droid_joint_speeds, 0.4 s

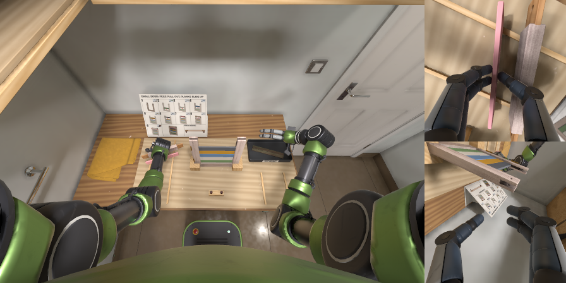R joints 28 4 101 34 -90 -110, 536 -249 342, 33 88 -35, -33 45 83, 39, tips 0 -29 145, 12 28 146, -12 27 146. L joints 5 14 54 -29 -38 -152, 547 316 53, -14 17 -98, 94 32 -8, 7, tips 0 12 145, 12 -12 146, -12 -12 147. Torso joints 834. Base. Head 0 60. Camera 101 0 1042, 49 0 -87, 0 -100 0

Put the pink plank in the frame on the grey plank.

[0.00, 0.00, 0.00, 0.00, 0.00, 0.00, 0.69, 0.000, 0.000, 0.000, 0.000, 0.000, 0.000, 0.000, 0.000, 0.000, -0.01, -0.13, 0.45, 0.16, -0.29, -0.21, 1.00, 0.000, -0.021, -0.011, 0.000, 0.014, -0.008, 0.000, 0.016, -0.008, 0.000, 0.000, 0.000, 0.000, 0.00, 0.00]
